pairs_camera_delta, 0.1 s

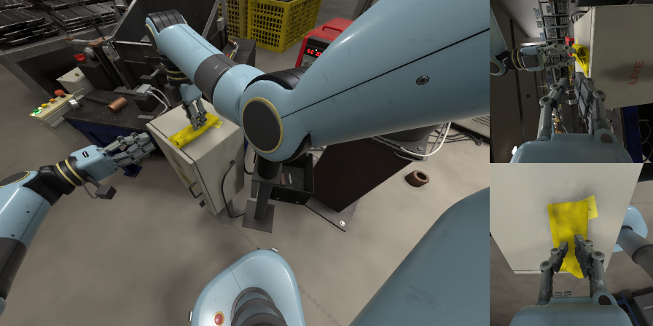R -153 -125 515, 0 59 80, 77 51 -38, 13. L -265 -61 441, 69 -52 51, -15 59 79, 15. Camera 1194, 0 -58 -82

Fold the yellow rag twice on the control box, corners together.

R: position x=+1 y=+2 z=+2
